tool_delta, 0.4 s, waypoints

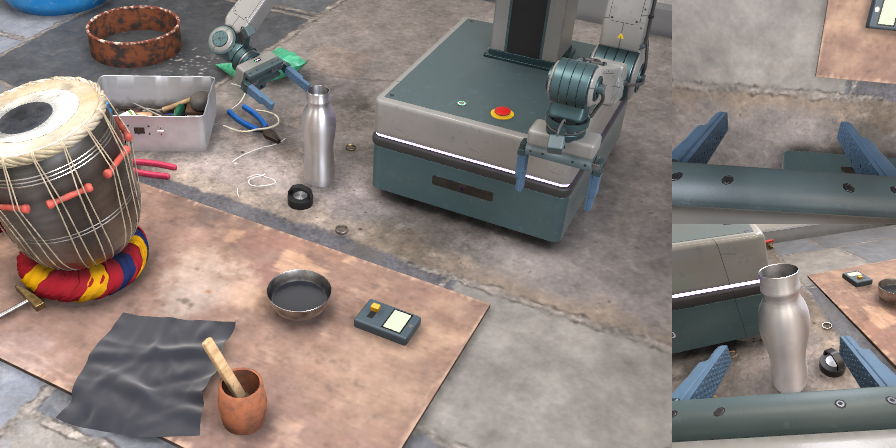R -109 943 1776, 71 31 -63, -66 0 -75, 109. L 377 836 1223, 0 100 0, -87 0 49, 110. Camera 1137, 0 59 80, 100 0 0

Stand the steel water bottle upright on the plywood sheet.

R440497602500501500500 L500500500500500500500
